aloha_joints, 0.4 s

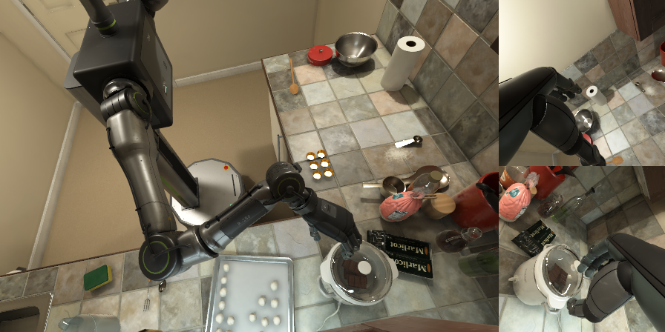R joints 15 76 106 40 -85 33, 576 -698 305, -4 -34 -94, 92 -38 10, 50, tips 18 22 147, 25 89 149, 5 90 149, -15 90 145, -33 93 130. L joints 125 9 29 14 -113 24, 710 -23 803, 0 0 -100, -100 0 0, 114, tips 18 13 147, 25 -124 148, 5 -124 149, -15 -125 145, -33 -123 122. Torso joints 897. Camera 421 -823 992, -3 50 -86, 98 -16 -13
[2.175, 0.161, 0.506, 0.247, -1.967, 0.424, 1.00, 0.018, 0.013, 0.147, 0.025, -0.124, 0.148, 0.005, -0.124, 0.149, -0.015, -0.125, 0.145, -0.033, -0.123, 0.122, 0.268, 1.322, 1.856, 0.693, -1.492, 0.570, 0.44, 0.018, 0.022, 0.147, 0.025, 0.089, 0.149, 0.005, 0.090, 0.149, -0.015, 0.090, 0.145, -0.033, 0.093, 0.130, 0.897]

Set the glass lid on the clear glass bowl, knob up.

done
